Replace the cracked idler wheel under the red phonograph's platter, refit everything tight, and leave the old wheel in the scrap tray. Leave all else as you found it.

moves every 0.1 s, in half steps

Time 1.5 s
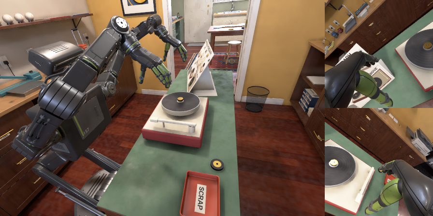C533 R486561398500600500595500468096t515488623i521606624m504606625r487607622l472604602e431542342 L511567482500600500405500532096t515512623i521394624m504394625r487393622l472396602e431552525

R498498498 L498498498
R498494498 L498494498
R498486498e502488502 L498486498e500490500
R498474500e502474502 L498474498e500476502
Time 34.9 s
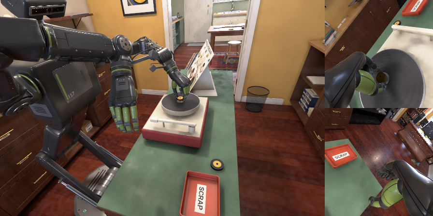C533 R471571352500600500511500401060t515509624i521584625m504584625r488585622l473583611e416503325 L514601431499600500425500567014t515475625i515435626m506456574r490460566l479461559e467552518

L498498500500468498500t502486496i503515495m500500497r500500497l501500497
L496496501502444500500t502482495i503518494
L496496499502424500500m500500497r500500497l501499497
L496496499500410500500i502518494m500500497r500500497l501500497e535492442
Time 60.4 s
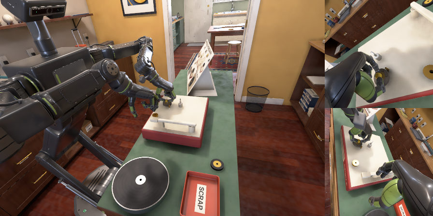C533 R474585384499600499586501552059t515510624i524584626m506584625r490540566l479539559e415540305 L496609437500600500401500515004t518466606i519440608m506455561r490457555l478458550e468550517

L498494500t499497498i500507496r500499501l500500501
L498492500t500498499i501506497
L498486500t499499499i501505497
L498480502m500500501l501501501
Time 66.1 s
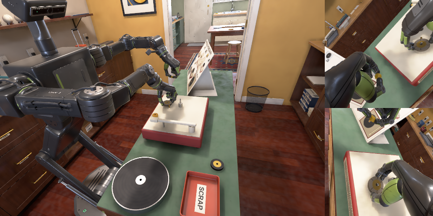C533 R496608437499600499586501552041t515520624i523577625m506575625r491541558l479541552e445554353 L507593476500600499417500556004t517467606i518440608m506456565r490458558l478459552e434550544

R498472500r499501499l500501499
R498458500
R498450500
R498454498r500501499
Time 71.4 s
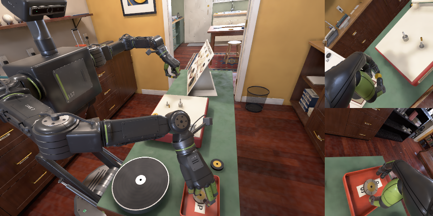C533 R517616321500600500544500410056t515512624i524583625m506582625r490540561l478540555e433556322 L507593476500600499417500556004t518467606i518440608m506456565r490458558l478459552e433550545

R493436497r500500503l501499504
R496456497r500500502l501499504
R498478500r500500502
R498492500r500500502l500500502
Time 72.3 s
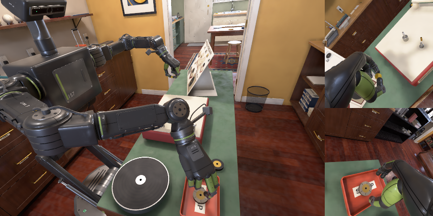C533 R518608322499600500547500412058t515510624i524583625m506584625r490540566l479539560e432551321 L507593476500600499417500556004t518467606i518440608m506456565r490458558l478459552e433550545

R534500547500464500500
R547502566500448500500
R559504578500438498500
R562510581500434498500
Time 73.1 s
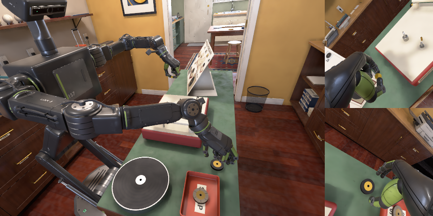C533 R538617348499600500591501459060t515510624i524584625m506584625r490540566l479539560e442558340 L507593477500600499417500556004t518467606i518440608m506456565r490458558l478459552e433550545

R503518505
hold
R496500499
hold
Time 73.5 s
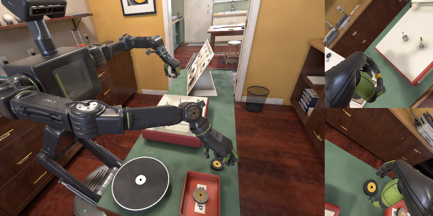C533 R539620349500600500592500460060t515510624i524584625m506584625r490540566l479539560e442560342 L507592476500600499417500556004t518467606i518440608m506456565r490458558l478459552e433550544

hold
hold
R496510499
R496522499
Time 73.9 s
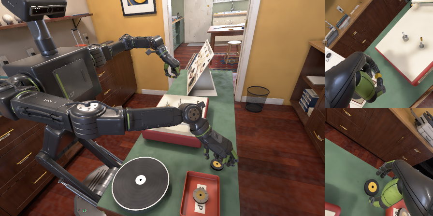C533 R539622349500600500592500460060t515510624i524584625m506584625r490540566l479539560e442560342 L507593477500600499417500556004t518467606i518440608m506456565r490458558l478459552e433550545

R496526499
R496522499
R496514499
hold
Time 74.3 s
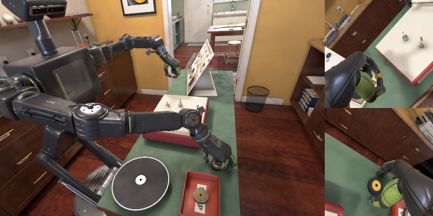C533 R539626349500600500592500460060t515510624i524584625m506584625r490540566l479539560e442563344 L507593477500600499417500556004t518467606i518440608m506456565r490458558l478459552e433550545

hold
hold
hold
R496496499
hold
R496496499
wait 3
Rt500512500i500488500m500488500
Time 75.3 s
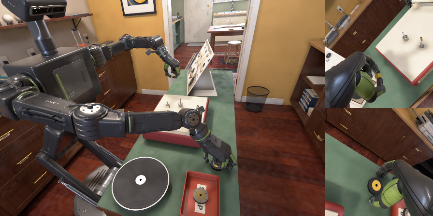C533 R539626349500600500592500460059t515510624i524584625m506584625r490540566l479539560e442563343 L507593477500600499417500556004t518467606i518440608m506456565r490458558l478459552e433550545

Rt500504500i500498500m500498500
Rt500510499i500496499m500496499r500500498l500500498
Rt500503500i500495500m500495500r500501500l501500500 Lt499496498i501504498
Rt500503500i500495500m500495500r500500501
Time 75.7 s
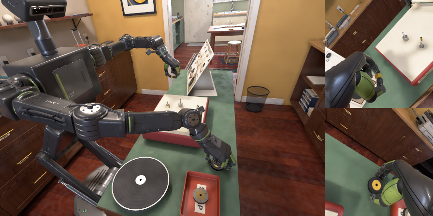C533 R539626349500600500592500460043t515518624i524576625m506576625r490540565l479539559e442563343 L507593477500600499417500556004t518467606i518440608m506456565r490458558l478459552e433550545

Rt500498500i500501500m500496500r500500501l500500501
Rt500505500i500500499m500500499
Rt501512498i499496499m500497499r500500497l500500498
Rt501519496i499491499m500494498
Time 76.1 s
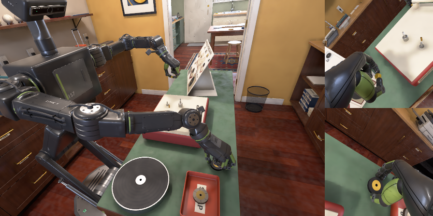C533 R539626349500600500592500460042t515520624i524576625m506576625r490540565l479539559e442563343 L507593477500600499417500556004t517467606i519440608m506456565r490458558l478459552e433550545

Rt501516497r500500497l501500497
Rt501516497i499491499m500492498r500500497l501501497
R498492498t501510498i500493499m500494499r500500497
R498482498t501505500i500496500m500497500r500500497l500500498
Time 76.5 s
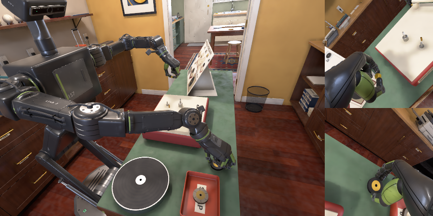C533 R539625349500600500592500460032t515525623i524572625m506573624r490540561l479540555e442563343 L507593477500600499417500556004t517467606i519440608m506456565r490458558l478459552e433550544

R496468499r500501498l500501498
R496456501t499494501i500501501m500501501r500500505l500499504
R498450500
R498454502
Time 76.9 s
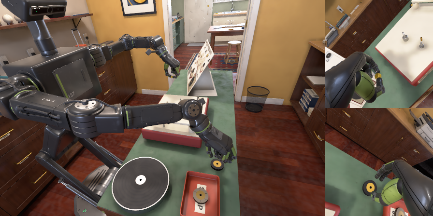C533 R539616349500600500592500460035t515522624i524572625m506573625r490540565l479539559e442558341 L507593476500600499417500556004t517467606i519440608m506456565r490458558l478459552e433550545

R498468502
R498486500l500500501
hold
hold
hold
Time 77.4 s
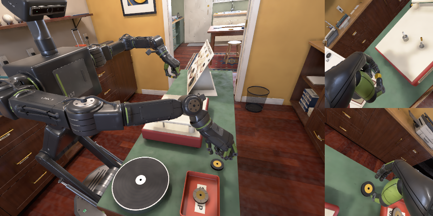C533 R539613350500600500592500460036t515521624i524572626m506573625r490540566l479539560e442556341 L507593477500600499417500556004t517467606i519440608m506456565r490458558l478459552e433550545

R496500499t500488500i500512500m500512500
R496502499
R496506497
R496510497m500503500
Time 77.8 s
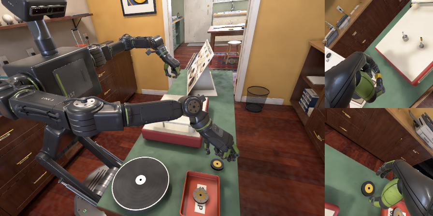C533 R539614350500600500592500460058t515511624i524583626m506584625r490540566l479539560e442557341 L507593477500600499417500556004t517467606i519440608m506456565r490458558l478459552e433550545

R496518499
R496524499
R496528499
R496530499
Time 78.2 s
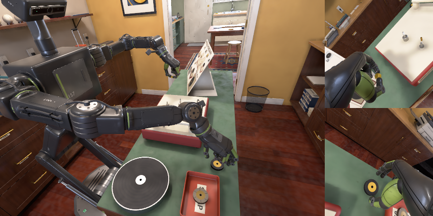C533 R539621350500600500592500460060t515509624i524584626m506585625r490540566l479539560e442560342 L507593476500600499417500556004t517467606i519440608m506456565r490458558l478459552e433550545

R496528499
R494522497
R496514497 Lt501497498
R496510499
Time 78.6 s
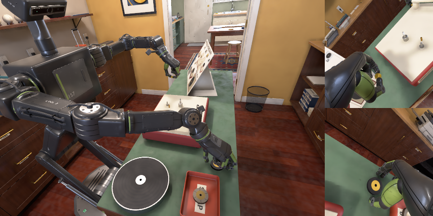C533 R539626349500600500592500460060t515509624i524584626m506585625r490540566l479539560e442563343 L507593476500600499417500556004t517467606i519440608m506456565r490458558l478459552e433550545

hold
hold
hold
R498498500t500512500i500489500m500488500
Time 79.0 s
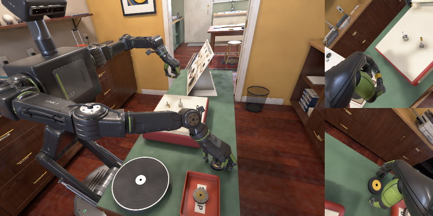C533 R539626350500600500592500460060t515510624i524584626m506584625r490540566l479539560e442563343 L507593477500600499417500556004t518467606i519440608m506456565r490458558l478459552e433550545

R498500500
Rt500503500i500500499m500499500
Rt501507499i500499499m500500499r500500499l500500499
Rt501513498i499495499m500496498r500500497l500500497
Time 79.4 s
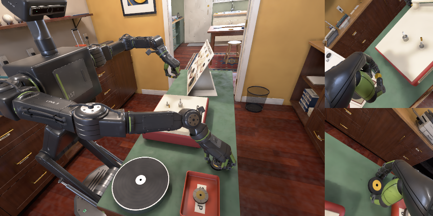C533 R539626350500600500592500460044t515519624i524578625m506578625r490540565l479539559e442563344 L507593477500600499417500556004t518467606i519440608m506456565r490458558l478459552e433550545

Rt502518497i499491499m500492498l501500497
Rr500500497
R496498499t501516497i499491499m500492498r500500497l501501497
R496500499
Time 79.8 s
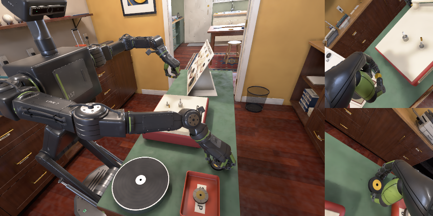C533 R539626350500600500592500460041t515521624i524576625m506577625r491540561l479539555e442563344 L507593477500600499417500556004t518467606i519440608m506456565r490458558l478459552e433550545

Rr500500497
R496498497r500500497l500500498
R496488497
R496476497m500492499r499501498l500500498
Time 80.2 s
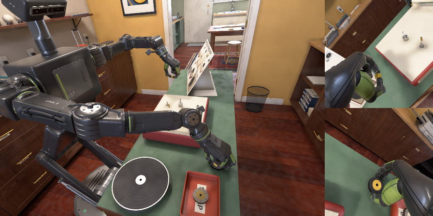C533 R539625350500600500592500460041t515520624i524576625m506576625r491540558l479540553e442563344 L507593477500600499417500556004t518467606i519440608m506456565r490458558l478459552e433550545

R498462500
R498454500
R498452500r500501499l500501499
R496458499
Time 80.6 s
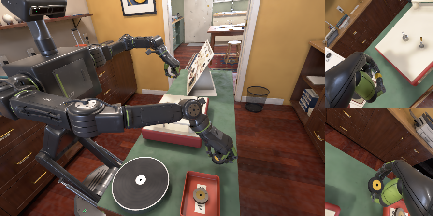C533 R539616350500600500592500460041t515520624i524576625m506576625r490541557l479540552e442558341 L507593476500600499417500556004t518467606i519440608m506456565r490458558l478459552e433550545

R496474499
R496490499r500501499l500501499
hold
hold
R496480499
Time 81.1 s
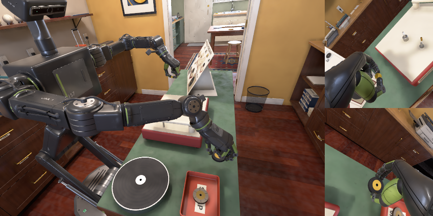C533 R539614350500600500592500460041t515520624i524576625m506576625r490542556l478542551e442556341 L507593477500600499417500556004t518467606i519440608m506456565r490458558l478459552e433550545

R494458499
R496430501
R494412509500498500500
R485408528500490500500e498460491
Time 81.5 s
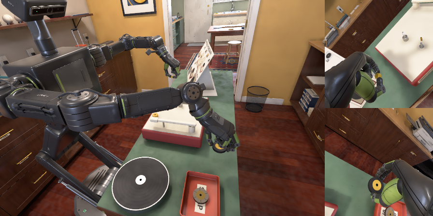C533 R539600351500600500592500461041t515520624i524576625m506576625r490542556l478542551e442549339 L507593476500600499417500556004t518467606i519440608m506456565r490458558l478459552e433550545

R473420548500482500500e491468482
R460446570500476500500
R454470585500472500500
R450490590502470502500
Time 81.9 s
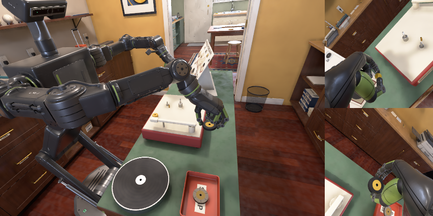C533 R531588365500600499597500477041t515520624i524576625m506576625r490542556l478542551e439544334 L507592477500600499417500556004t518467606i519440608m506456565r490458558l478459552e433550545

R452498595502468502500
R450498594502468500500
R449496590502468500500
R449498588500468500500
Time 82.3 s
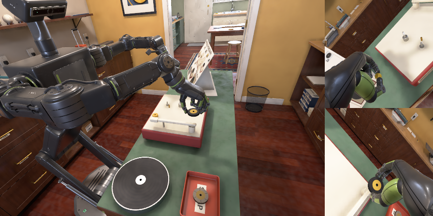C533 R521588386500600500600500501041t515520624i524576625m506576625r490542556l478542551e439543333 L507593477500600499417500556004t518467606i519440608m506456565r490458558l478459552e434550544

R450498590500470500500
R452496591502470500500
R454496593502468500500
R454498593500468502500
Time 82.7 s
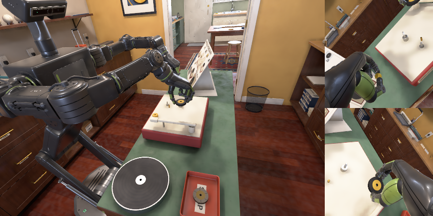C533 R510588407500600500597500525041t515520624i524576625m506576625r490542556l478542551e441543338 L507593477500600499417500556004t518467606i519440608m506456565r490458558l478459552e434550544

R454500595500468502500
R454504591500470500500
R454516585502472500500
R460538570502480500500
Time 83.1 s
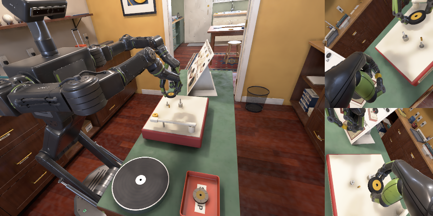C533 R500590427499600499588501547041t515520624i524576625m506576625r490542556l478542551e444544347 L507593477500600499417500556004t518467606i519440608m506456565r490458558l478459552e434550544

R470558553500488500500
R479554535500494500500
R488538518
R495518507
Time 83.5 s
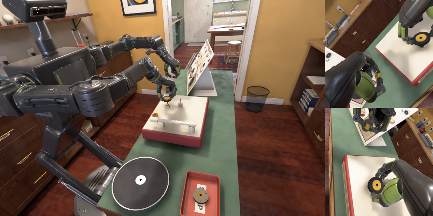C533 R496601436499600499585501552041t515520624i524576625m506576625r490542556l478542551e445549352 L507593477500600499417500556004t518467606i519440608m506456565r490458558l478459552e434550544

R496504499502500498500
hold
hold
R500504502
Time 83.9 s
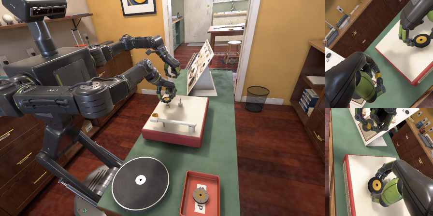C533 R496602436500600500585500552041t515520624i524576625m506576625r490542556l478542551e445550351 L507593476500600499417500556004t518467606i519440608m506456565r490458558l478459552e434550544

R502512502
R500518500
R498518500
R498520498e501520506
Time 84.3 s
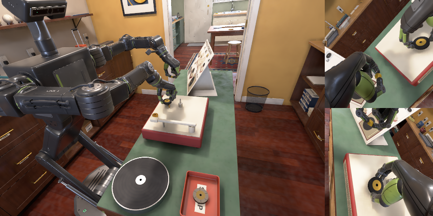C533 R496606437499600500585500552041t515520624i524576625m506576625r490542556l478542551e445552352 L507592476500600499417500556004t518467606i519440608m506456565r490458558l478459552e434550544

R500516500
hold
hold
hold
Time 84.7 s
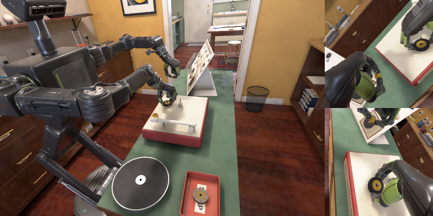C533 R496608437500600500585500552041t515520624i524575625m506575625r490542556l478542551e445554353 L507593476500600499417500556004t518467606i519440608m506456565r490458558l478459552e434550544

hold
R498500498500498500500t500513498i500495499m500495499r500501500
Rt500504500i500498500m500498500
Rt500499500i500501500m500501500r500499500
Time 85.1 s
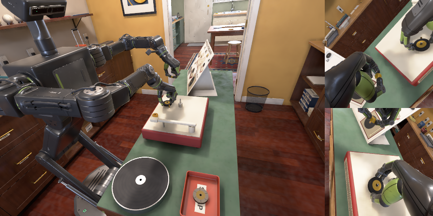C533 R496608437499600500585500553042t515519624i524576625m506576625r490543556l478542551e445554352 L507593477500600499417500556004t518467606i519440608m506456565r490458558l478459552e434550544

R498496500500502500500t500497500i500503500m500503500r500499500
R496484499t500495500i500505500m500505500
R496470497t500491500i500509500m500509500r500499504l500499504
R498454498i500506500m500506500l500499503
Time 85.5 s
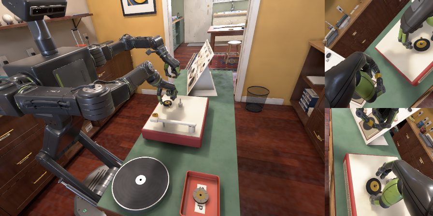C533 R496604437499600500585500552056t515512624i524583625m506583625r490541558l478541553e445553352 L507593477500600499417500556004t518467606i519440608m506456565r490458558l478459552e434550544

R498446500t500496500r500499507l501498506
R498454500l500500503
R496466499r500500504l500500503
R496480499l500500502
